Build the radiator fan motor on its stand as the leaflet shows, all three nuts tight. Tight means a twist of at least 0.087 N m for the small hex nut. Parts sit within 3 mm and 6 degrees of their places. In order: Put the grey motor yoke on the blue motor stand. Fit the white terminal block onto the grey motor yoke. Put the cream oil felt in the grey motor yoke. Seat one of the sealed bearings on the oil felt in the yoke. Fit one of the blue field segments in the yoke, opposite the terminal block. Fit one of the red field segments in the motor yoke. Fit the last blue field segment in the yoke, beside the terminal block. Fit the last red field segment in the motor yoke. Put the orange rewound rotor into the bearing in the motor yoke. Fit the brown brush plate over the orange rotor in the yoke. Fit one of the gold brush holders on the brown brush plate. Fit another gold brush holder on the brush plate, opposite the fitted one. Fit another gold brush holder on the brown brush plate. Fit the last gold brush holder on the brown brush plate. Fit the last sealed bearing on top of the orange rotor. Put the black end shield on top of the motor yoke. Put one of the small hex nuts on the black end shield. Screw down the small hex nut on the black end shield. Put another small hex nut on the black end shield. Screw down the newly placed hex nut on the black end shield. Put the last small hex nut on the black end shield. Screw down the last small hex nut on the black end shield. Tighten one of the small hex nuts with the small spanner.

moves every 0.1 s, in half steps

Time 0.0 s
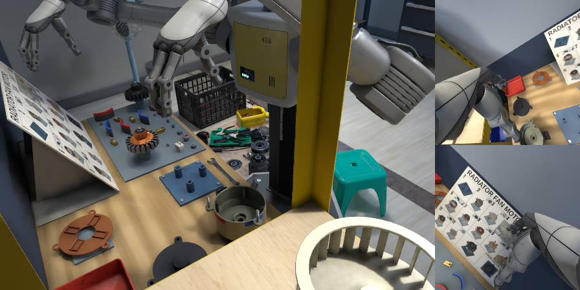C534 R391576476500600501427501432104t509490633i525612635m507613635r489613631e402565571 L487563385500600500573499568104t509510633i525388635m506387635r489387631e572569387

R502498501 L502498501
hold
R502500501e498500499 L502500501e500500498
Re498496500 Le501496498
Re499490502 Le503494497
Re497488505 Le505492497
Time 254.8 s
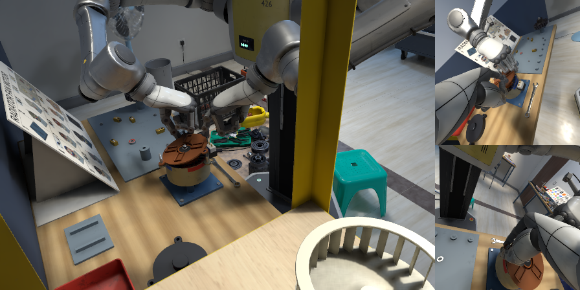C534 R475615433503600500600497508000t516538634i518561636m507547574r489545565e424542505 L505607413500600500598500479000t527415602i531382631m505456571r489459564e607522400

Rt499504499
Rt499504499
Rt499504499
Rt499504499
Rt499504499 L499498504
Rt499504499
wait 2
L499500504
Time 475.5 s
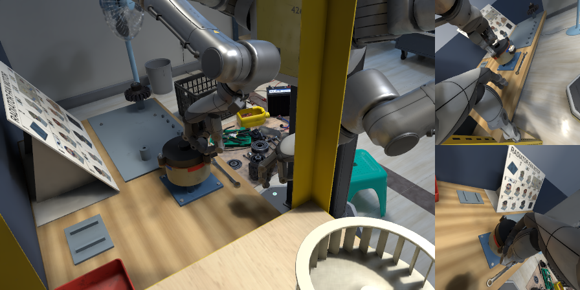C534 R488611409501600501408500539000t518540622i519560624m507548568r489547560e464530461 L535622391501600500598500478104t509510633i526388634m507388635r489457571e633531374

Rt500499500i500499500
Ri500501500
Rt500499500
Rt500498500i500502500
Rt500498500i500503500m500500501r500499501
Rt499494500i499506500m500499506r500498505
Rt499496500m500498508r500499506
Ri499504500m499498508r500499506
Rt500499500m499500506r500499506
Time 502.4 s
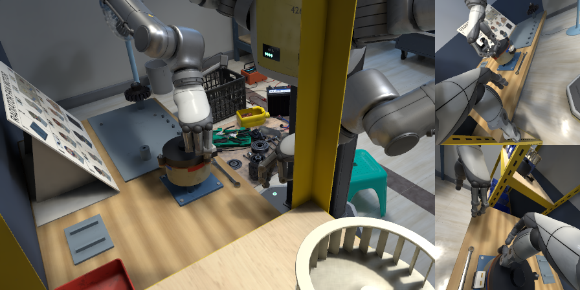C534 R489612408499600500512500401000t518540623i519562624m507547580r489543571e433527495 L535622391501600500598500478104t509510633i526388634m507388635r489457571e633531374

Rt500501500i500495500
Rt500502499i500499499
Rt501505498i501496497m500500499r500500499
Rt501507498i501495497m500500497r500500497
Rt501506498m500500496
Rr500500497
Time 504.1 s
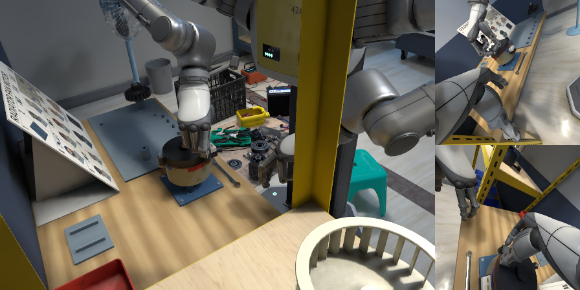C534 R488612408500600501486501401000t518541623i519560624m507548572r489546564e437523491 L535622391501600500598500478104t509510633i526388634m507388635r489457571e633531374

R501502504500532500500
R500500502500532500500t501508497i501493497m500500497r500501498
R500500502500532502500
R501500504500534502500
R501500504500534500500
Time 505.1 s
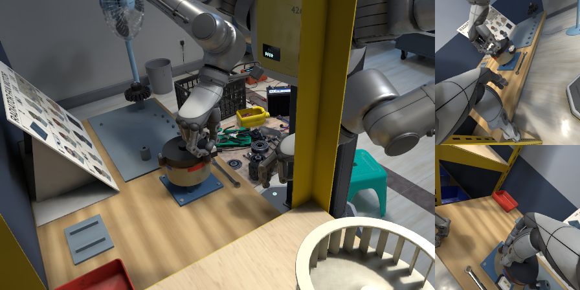C534 R488611408500600501430501429000t518541623i519560624m507549568r489546561e448521479 L536622391501600500598500478104t509510633i526388634m507388635r489457571e633531374

R501500504500536500500
R499500504500536500500
R499500504500536500500
R501502504500536502500
R500500502500534502500
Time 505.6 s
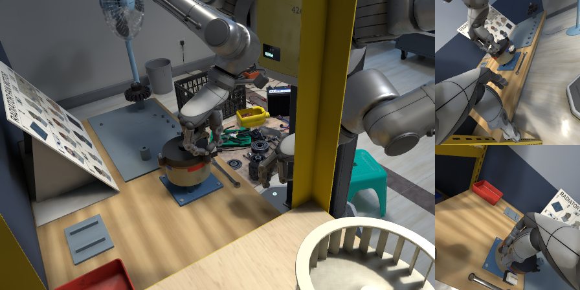C534 R488611409500600501410501456000t518541623i519560624m507549568r489546560e454521473 L536622391501600500598500478104t509510633i526388634m507388635r489457571e633531374

R500500502500534500500
R499502502500536500500
R501500504500536500500
R501500504500534500500
R500502502500532500500t500509497
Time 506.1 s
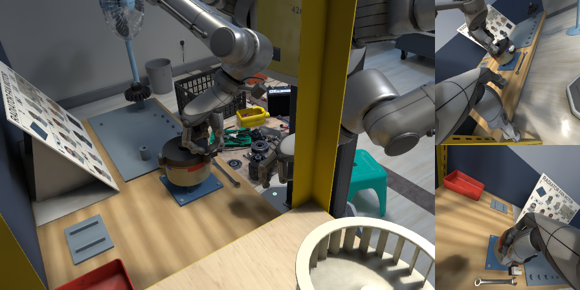C534 R488611409500600500401501487000t518541623i519560624m507549568r489546560e459524467 L535622391501600500598500478104t509510633i526388634m507388635r489457571e633531374

R500502502500532500500t500509497
R500500502500532500500t500509497
R499500502500532500500t500509497
R499502502500532500500t500508496
R500502502500530500500t500509496
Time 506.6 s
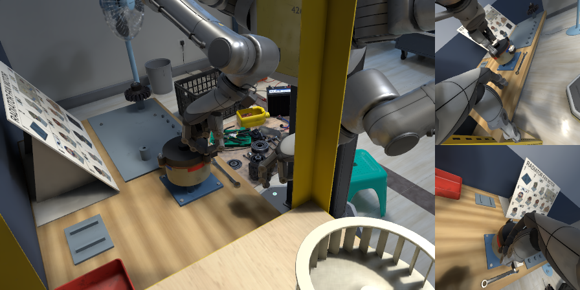C534 R488611409501600500402500518000t518541623i519560624m507549568r489546560e463527464 L536622391500600500598500478104t509510633i526388634m507388635r489457571e633531374

R499500502500530500500
R500500502500528500500
R500500502500524500500
R499500502500514500500
hold
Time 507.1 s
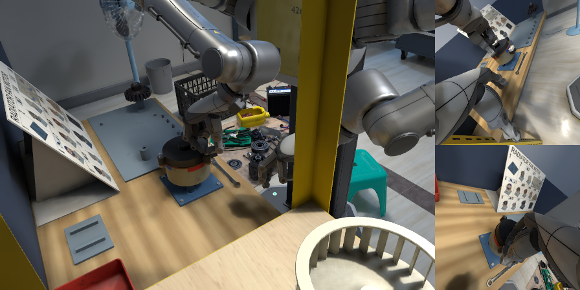C534 R488611409501600501408500539000t518541623i519560624m507549568r489546560e464530461 L535622391501600500598500478104t509510633i526388634m507388635r489457571e633531374

Rt500509497
Rt500509497
Rt500506498i501495498
Rt500502499i500499499
Rt500499500i500501500
hold
Rt500499500i500502500
Rt500498500
Rt499496500i499504500
Rt499493500i499505500m500499504r500499503
Rt499495500i499505500m500499506r500499506
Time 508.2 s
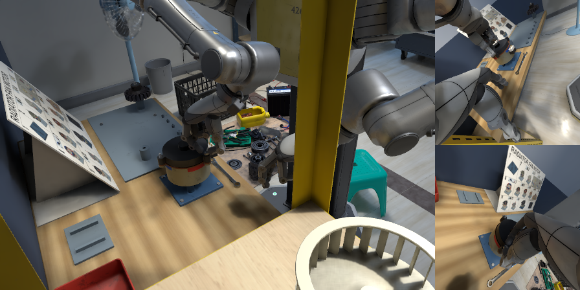C534 R488612409501600501408500539005t517536623i519565624m507549568r489546561e464530461 L535622391501600500598500478104t509510633i526388634m507388635r489457571e633531374

Rt500498500m500500506r500499506
R501498504500498500500m500500507r500499506
R501498504500488500500m500500502r500498505e507484502
R501498504500478500500m500500502e510470506
R501496504498472500500m500500502r500499502e504474507
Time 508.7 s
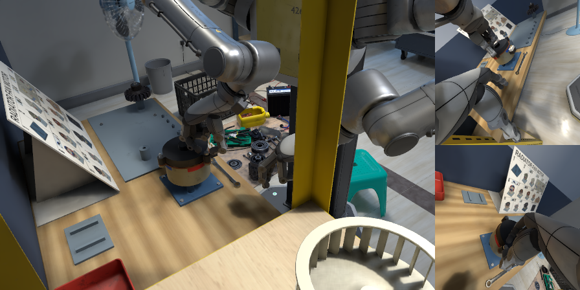C534 R488612409501600501405500531008t517534622i518568624m507548576r489543570e465526462 L535622391501600500598500478104t509510633i526388634m507388635r489457571e633531374

R499498504498472500500e496484509
R499498504500472500500m500500502
R499498502500470500500m500500502
R500498502500468498500
R500498502500468498500
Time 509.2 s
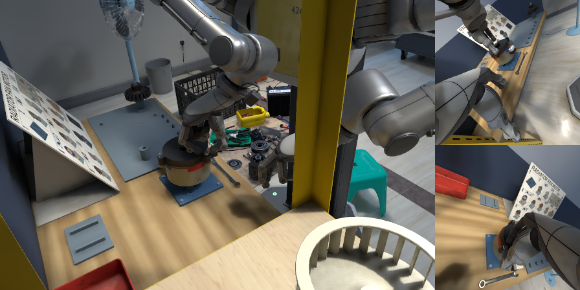C534 R488612409501600501400501502008t517534622i518568624m507547579r489543571e463522465 L535622391501600500598500478104t509510633i526388634m507388635r489457571e633531374

R501498504500468500500
R499498504500468500500e479504514
R499498502500468500500e475506515
R499498502498466500500
R500498502498466500500
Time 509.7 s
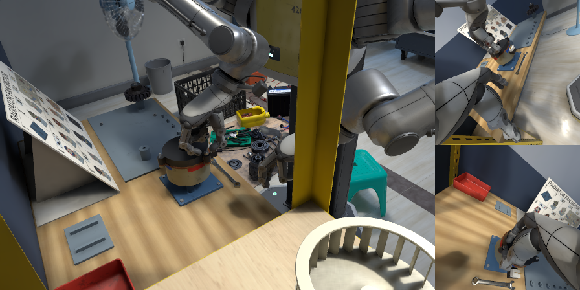C534 R488612409500600501404501471008t517534622i518568624m507547579r489543571e458521470 L535622391500600500598500478104t509510633i526388634m507388635r489457571e633531374

R501498504500466500500
R499498504500466500500
R499498502500466500500
R499498502500466498500
R499498504500466498500
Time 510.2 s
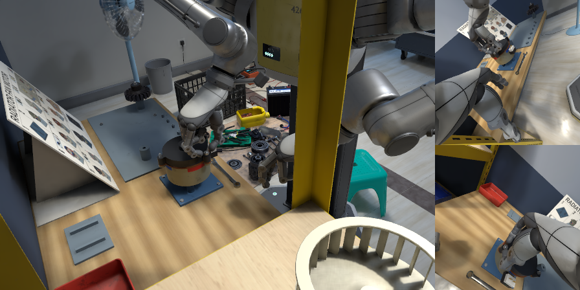C534 R488612409500600501419501441008t517534622i518568624m507547579r489543571e452520475 L535622391500600500598500478104t509510633i526388634m507388635r489457571e633531374

R499498504498464500500
R500498502498464500500
R500498502500466498500
R500498502500466498500
R499498502500466500500
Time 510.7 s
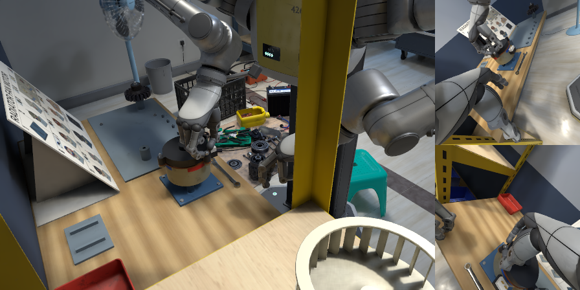C534 R488612408500600501443501418008t517534622i518568624m507547579r489543571e445520482 L535622391500600500598500478104t509510633i526388634m507388635r489457571e633531374

R499498502500466500500
R500500502500468498500
R500500502498468499500
R500498502498468499500
R501498504500468498500
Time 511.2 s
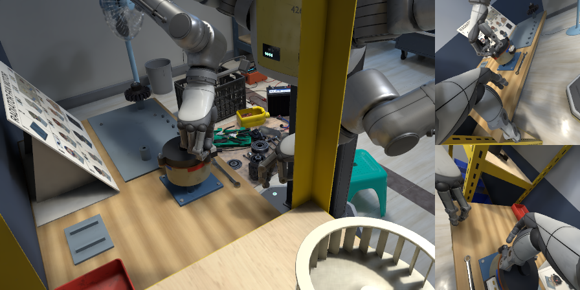C534 R489612408499600501472500404008t517534622i518568624m507547579r489543571e439522488 L535622391500600500598500478104t509510633i526388634m507388635r489457571e633531374

R500498502500468500500
R500500502500470500500
R500500502500472498500
R499498502500472498500
R499498502500472498500e487510514
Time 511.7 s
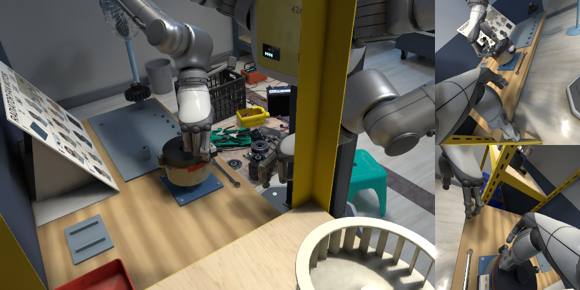C534 R489612408499600501500501400008t517534622i518568624m507547579r489543571e435525493 L535622391500600500598500478104t509510633i526388634m507388635r489457571e633531374

R499498502500476498500
R501498504500486500500
hold
hold
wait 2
Rt500503500i500498500
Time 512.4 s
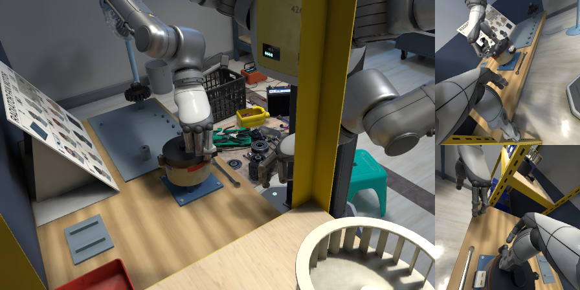C534 R489612408499600501512501401008t517534622i518568624m507547579r489543571e434526494 L535622391501600500598500478104t509510633i526388634m507388635r489457571e633531374

Rt501505500i501495500
Rt501505500
Rt501506500i501495500
Rt501505500i500495500
Rt501505500i500495500
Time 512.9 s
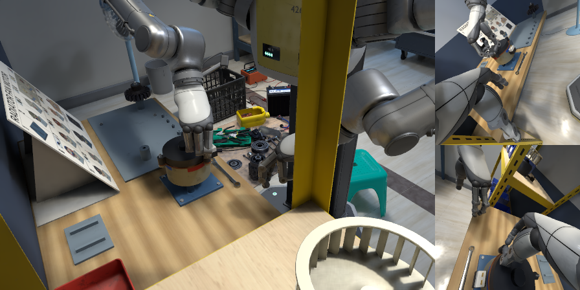C534 R489612408499600501512501401000t518540623i519562624m507547580r489543571e434526494 L535622391501600500598500478104t509510633i526388634m507388635r489457571e633531374

Rt500502499i500499499
R500500502t501505498i501497498r500500499
Rt501506497i501496497m500500497r500500497
Rt501506498
Rt500505498m500500497r500500497
Rt500505498m500500497r500501497
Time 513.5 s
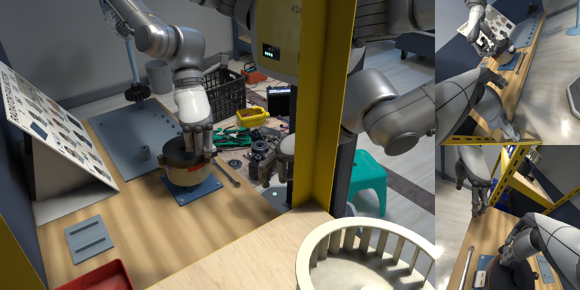C534 R489612408499600501512501401000t518541622i519561623m507548576r489543567e434526494 L535622391501600500598500478104t509510633i526388634m507388635r489457571e633531374

Rt500505498m500500497
Rt500505498m500500497r500501498
hold
R500500502500502500500
R500500502500512500500
R500500502500522500500
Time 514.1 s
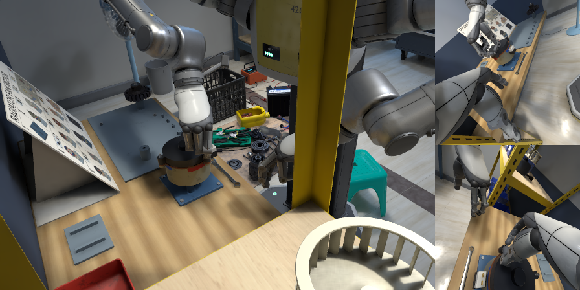C534 R489612408499600501508501400000t518541622i519561623m507548573r489544565e434525494 L535622391501600500598500478104t509510633i526388634m507388635r489457571e633531374

R500500502500528500500
R501500504498530500500
R501500504498530500500
R500500502500530500500
R499500502500532502500
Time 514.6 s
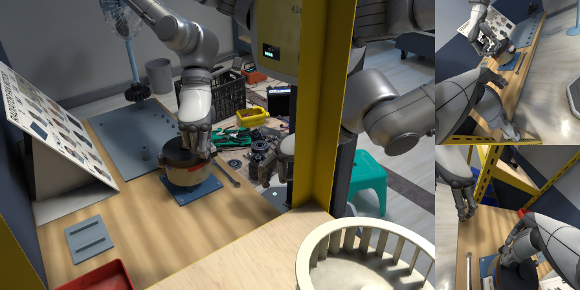C534 R489612408500600501481501402000t518541622i519561623m507548573r489544565e438522490 L535622391501600500598500478104t509510633i526388634m507388635r489457571e633531373

R499500504500532502500
R501500504500534500500
R501500504500534500500
R501500504500534502500
R499500504500534502500
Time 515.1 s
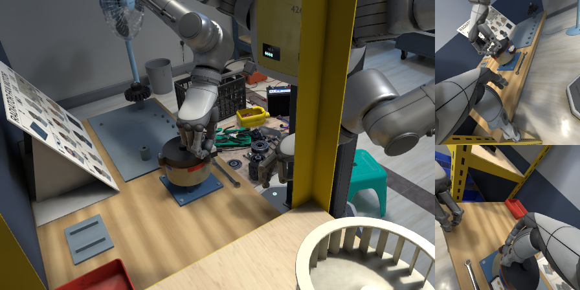C534 R488612408500600501451501413000t518541622i519561623m507548573r489544565e443521484 L535622391501600500598500478104t509510633i526388634m507388635r489457571e633531373

R499500504500534500500
R499500504500536500500
R501502504500536500500
R500502502500534500500
R500500502500534502500
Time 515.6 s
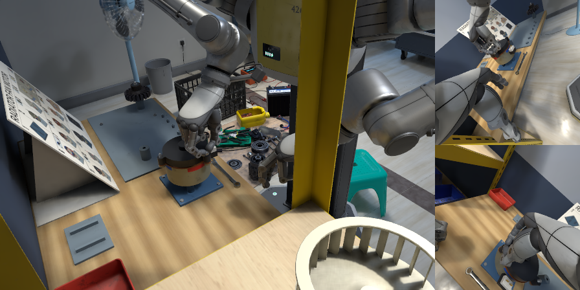C534 R488612409501600501425501433000t518541622i519561623m507548573r489544565e449521477 L535622391501600500598500478104t509510633i526388634m507388635r489457571e633531373

R501500504500536502500
R499500504500536500500
R499500504500536500500
R501502504500536500500t500506498i501495498m500500499r500501499
R500502502500534500500t500507498m500500498r500501498
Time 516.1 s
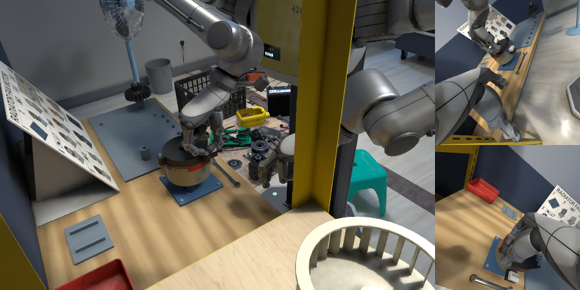C534 R488612409501600500407501462000t518541622i519561623m507548573r489545565e455522471 L536622391501600500598500478104t509510633i526388634m507388635r489457571e633531373

R500500502500534500500t500507498i501494498m500500497r500501498
R500500502500534500500t500508497i501493497m500500497r500501497
R500502502502534500500t500508497m500501497
R500502502502532500500
R499502502500532500500
